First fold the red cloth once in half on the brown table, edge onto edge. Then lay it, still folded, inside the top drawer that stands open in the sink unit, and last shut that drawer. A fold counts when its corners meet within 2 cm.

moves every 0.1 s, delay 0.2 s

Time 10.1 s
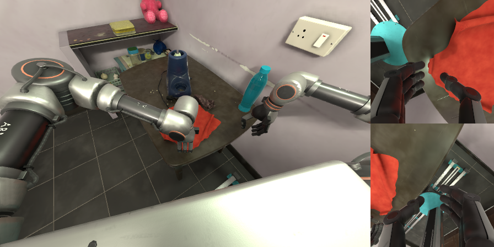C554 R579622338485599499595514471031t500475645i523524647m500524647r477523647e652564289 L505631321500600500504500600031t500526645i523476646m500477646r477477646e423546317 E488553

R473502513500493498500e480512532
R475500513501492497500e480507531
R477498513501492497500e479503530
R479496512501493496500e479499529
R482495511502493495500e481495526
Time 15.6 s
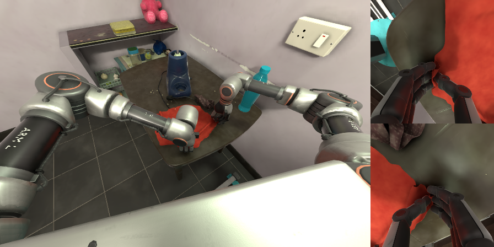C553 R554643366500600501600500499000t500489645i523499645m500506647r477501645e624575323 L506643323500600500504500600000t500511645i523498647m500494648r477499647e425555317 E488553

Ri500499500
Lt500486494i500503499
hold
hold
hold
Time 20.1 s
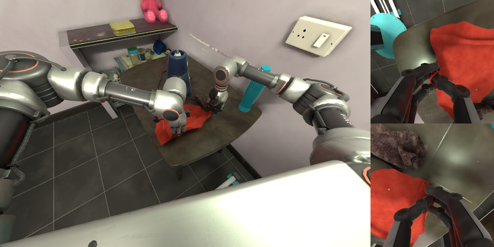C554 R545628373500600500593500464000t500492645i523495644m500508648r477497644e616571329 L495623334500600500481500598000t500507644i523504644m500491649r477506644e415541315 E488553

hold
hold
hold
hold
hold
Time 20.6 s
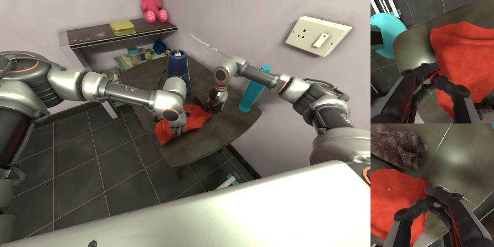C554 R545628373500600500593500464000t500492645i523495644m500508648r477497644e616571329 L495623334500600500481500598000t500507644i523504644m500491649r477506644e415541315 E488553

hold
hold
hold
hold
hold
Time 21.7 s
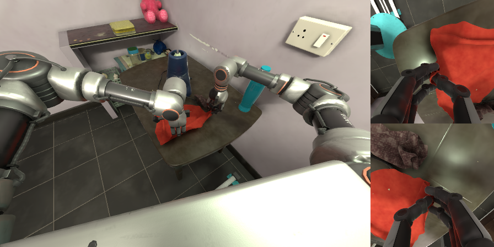C554 R545628373500600500593500464000t500492645i523495644m500508648r477497644e616571329 L495623334500600500481500598000t500507644i523504644m500491649r477506644e415541315 E488553

hold
hold
hold
hold
hold
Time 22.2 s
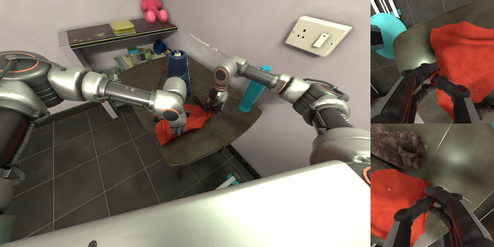C554 R545628373500600500593500464000t500492645i523495644m500508648r477497644e616571329 L495623334500600500481500598000t500507644i523504644m500491649r477506644e415541315 E488553

hold
hold
hold
hold
hold
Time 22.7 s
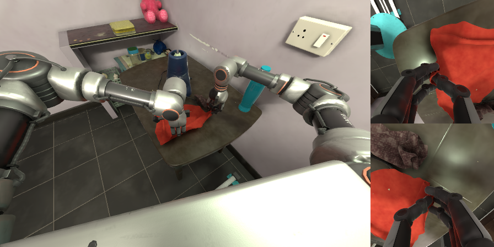C554 R545628373500600500593500464000t500492645i523495644m500508648r477497644e616571329 L495623334500600500481500598000t500507644i523504644m500491649r477506644e415541315 E488553

hold
hold
hold
hold
hold
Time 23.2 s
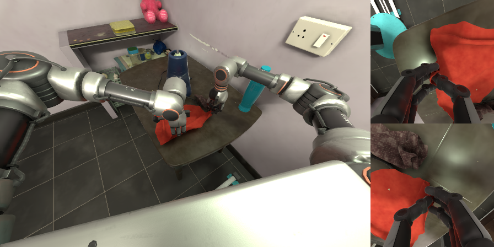C554 R545628373500600500593500464000t500492645i523495644m500508648r477497644e616571329 L495623334500600500481500598000t500507644i523504644m500491649r477506644e415541315 E488553

hold
hold
hold
hold
hold
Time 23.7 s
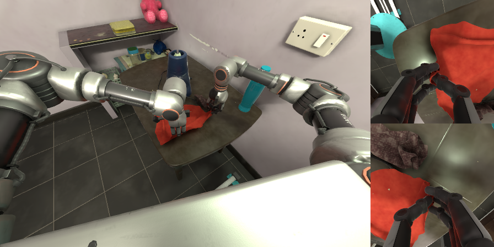C554 R545628373500600500593500464000t500492645i523495644m500508648r477497644e616571329 L495623334500600500481500598000t500507644i523504644m500491649r477506644e415541315 E488553

hold
hold
hold
hold
hold
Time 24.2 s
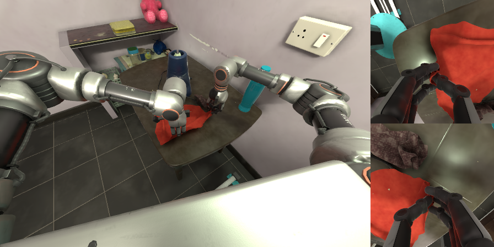C554 R545628373500600500593500464000t500492645i523495644m500508648r477497644e616571329 L495623334500600500481500598000t500507644i523504644m500491649r477506644e415541315 E488553

hold
hold
hold
hold
hold
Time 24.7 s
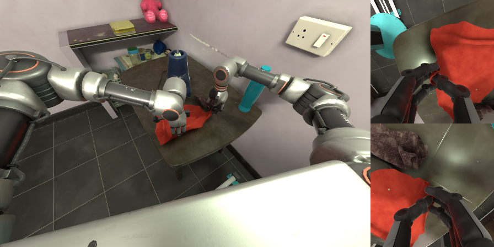C554 R545628373500600500593500464000t500492645i523495644m500508648r477497644e616571329 L495623334500600500481500598000t500507644i523504644m500491649r477506644e415541315 E488553

hold
hold
hold
hold
hold
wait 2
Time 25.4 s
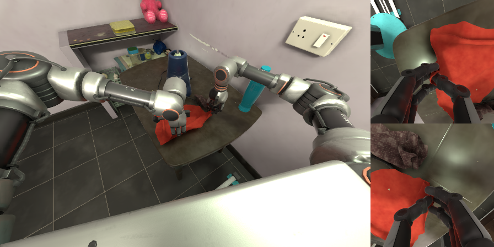C554 R545628373500600500593500464000t500492645i523495644m500508648r477497644e616571329 L495623334500600500481500598000t500507644i523504644m500491649r477506644e415541315 E488553

hold
hold
hold
hold
hold
hold
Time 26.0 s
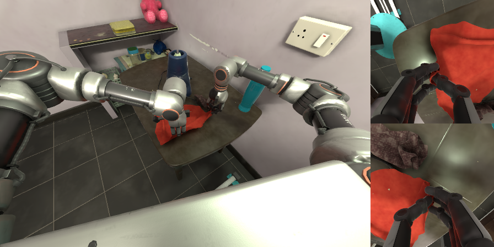C554 R545628373500600500593500464000t500492645i523495644m500508648r477497644e616571329 L495623334500600500481500598000t500507644i523504644m500491649r477506644e415541315 E488553

hold
hold
hold
hold
hold
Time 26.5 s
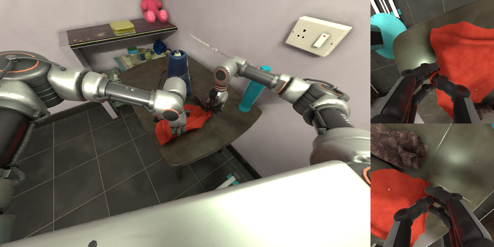C554 R545628373500600500593500464000t500492645i523495644m500508648r477497644e616571329 L495623334500600500481500598000t500507644i523504644m500491649r477506644e415541315 E488553

hold
hold
hold
hold
hold
hold
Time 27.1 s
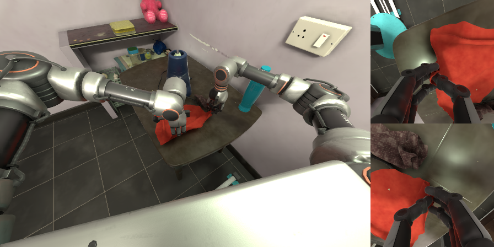C554 R545628373500600500593500464000t500492645i523495644m500508648r477497644e616571329 L495623334500600500481500598000t500507644i523504644m500491649r477506644e415541315 E488553

hold
hold
hold
hold
hold
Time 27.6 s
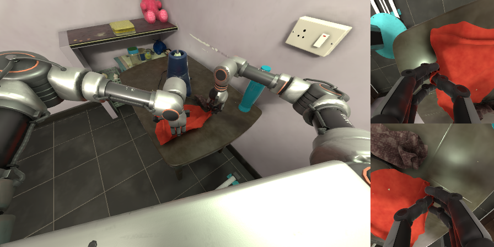C554 R545628373500600500593500464000t500492645i523495644m500508648r477497644e616571329 L495623334500600500481500598000t500507644i523504644m500491649r477506644e415541315 E488553

hold
hold
hold
hold
hold
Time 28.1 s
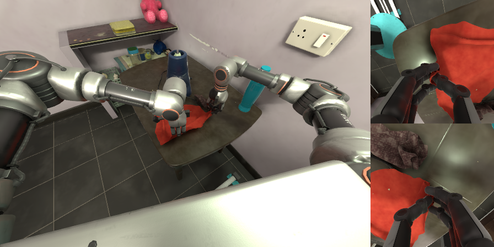C554 R545628373500600500593500464000t500492645i523495644m500508648r477497644e616571329 L495623334500600500481500598000t500507644i523504644m500491649r477506644e415541315 E488553

hold
hold
hold
R494496504500506500500 L495495507500496500500
R488491508500513500500 L488489514500492500500
R483488511500518500500 L483485519500489499500
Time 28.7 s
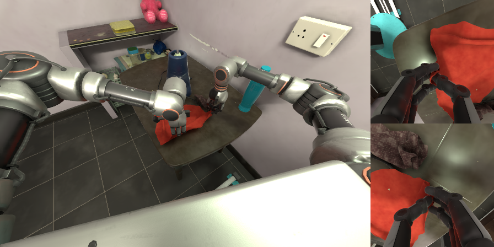C554 R544627374500600500592501461000t500492645i523495644m500508648r477497644e615571330 L495622335500600500479500598000t500507644i523504644m500491649r477506644e414541315 E488553

R480486514500521500500 L480483523500487500500
R478486515500523500500 L477484526500485500500
R477488516500524500500 L476487527500484500500
R476494517500525500500 L476494528500484500500
R476501517500525500500 L476502528500484501500e493500497
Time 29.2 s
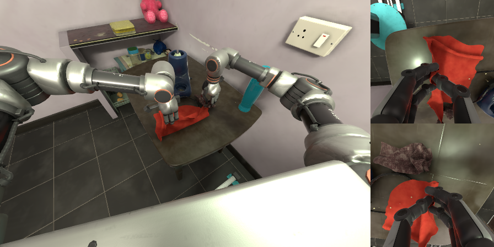C554 R535621380500600500573500431000t500492645i523495644m500508649r477497644e606570335 L485615346501600500458500591000t500507644i523504644m500491649r477506644e408538312 E488553

R477508517500525500500 L476510528500484501500e496504499
R477512517501525500500 L476516527501484500500e495508499
R478515516501524500500 L477521526501485500500
R479517514501523500500 L479523524501486500500
R482517513501520500500 L481523522501487500500
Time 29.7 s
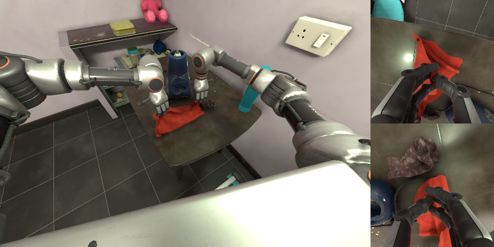C554 R521624390500600500528500404000t500492644i523495644m500509649r477497644e588572341 L470620362500600500430500572000t500507644i523504644m500491649r477506644e404541311 E488553

R484518512501518500500 L483524520500488500500
R485517511501516500500 L485524517500490500500
R487516509500514500500 L487523515501491500500
R490513507500511501500 L489520512501493501500
R493510505501508501500 L492515509501495501500
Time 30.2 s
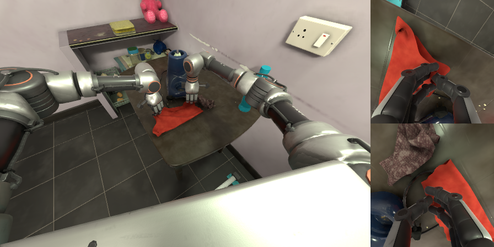C554 R513633396500600500498500400000t500493644i523495644m500509649r477497644e577574342 L462632372501600499418501557000t500507644i523504644m500491649r477506644e405549312 E488553

R496506503501504500500 L496508505501497500500
L499502502
hold
hold
hold
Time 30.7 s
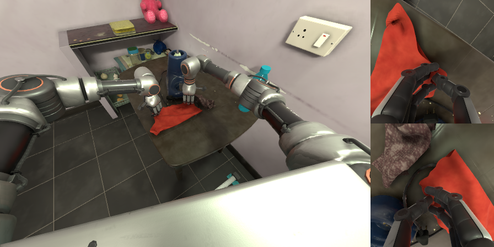C554 R510637398500600500488500401000t500493644i523495644m500509649r477497644e572576343 L459637376500600500414500551000t500507644i523504644m500491649r477506644e407553312 E488553

hold
hold
hold
hold
hold
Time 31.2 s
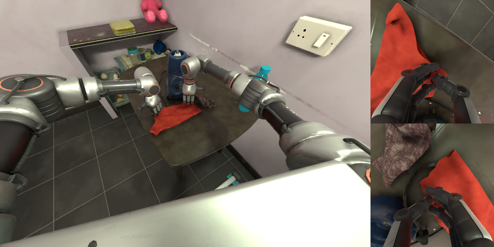C554 R510637398500600500488500401000t500493644i523495644m500509649r477497644e572576343 L459637375500600500414500551000t500507644i523504644m500491649r477506644e406553312 E488553

hold
hold
hold
hold
hold
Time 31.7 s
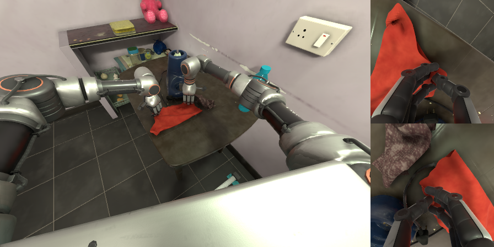C554 R510637398500600500488500401000t500493644i523495644m500509649r477497644e572576343 L459637375500600500414500551000t500507644i523504644m500491649r477506644e406553312 E488553

hold
hold
hold
hold
hold
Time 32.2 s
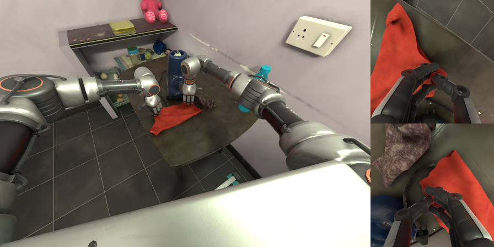C554 R510637398500600500488500401000t500493644i523495644m500509649r477497644e572576343 L459637375500600500414500551000t500507644i523504644m500491649r477506644e406553312 E488553

hold
hold
hold
hold
hold
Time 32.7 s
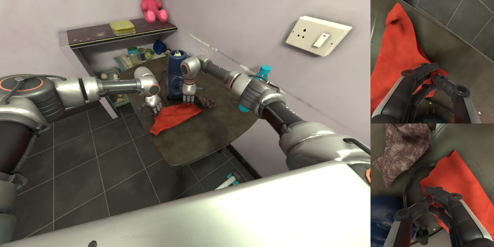C554 R510637398500600500488500401000t500493644i523495644m500509649r477497644e572576343 L459637375500600500414500551000t500507644i523504644m500491649r477506644e406553312 E488553

hold
hold
hold
hold
hold
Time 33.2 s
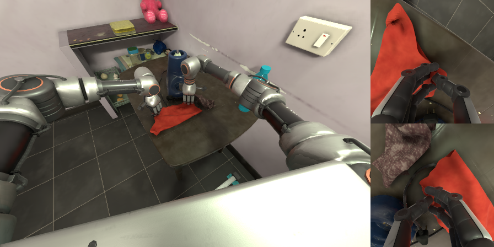C554 R510637398500600500488500401000t500493644i523495644m500509649r477497644e572576343 L459637375500600500414500551000t500507644i523504644m500491649r477506644e406553312 E488553

hold
hold
hold
hold
hold
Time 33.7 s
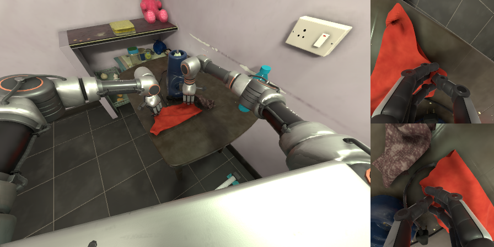C554 R510637398500600500488500401000t500493644i523495644m500509649r477497644e572576343 L459637375500600500414500551000t500507644i523504644m500491649r477506644e406553312 E488553

hold
hold
hold
hold
hold
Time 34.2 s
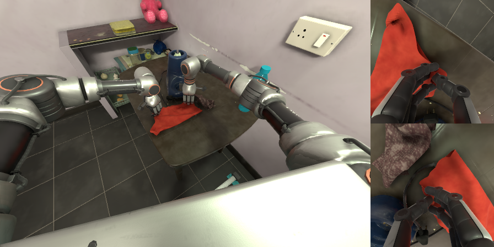C554 R510637398500600500488500401000t500493644i523495644m500509649r477497644e572576343 L459637375500600500414500551000t500507644i523504644m500491649r477506644e406553312 E488553

hold
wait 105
R500499499500496500500 L499501501
R500497498500490500500 L498502503500499500500
R499495498500484500500 L497503505500498500500e503500501
R499494497500480500500 L497503506e505499502
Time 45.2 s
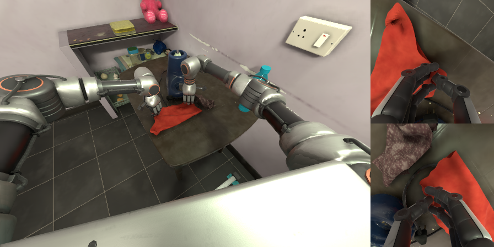C554 R510636398500600500495500400000t500493644i523495644m500509649r477497644e572576343 L459637376500600500414500551000t500507644i523504644m500491649r477506644e407554312 E488553

R499494496500478500500 L496504506500498500500
R499494495500476500500 L496505506
R499494495500476500500 L496504507500498500500
R499494496500478500500 L496503507500498500500
R499495497500483500500 L497503505
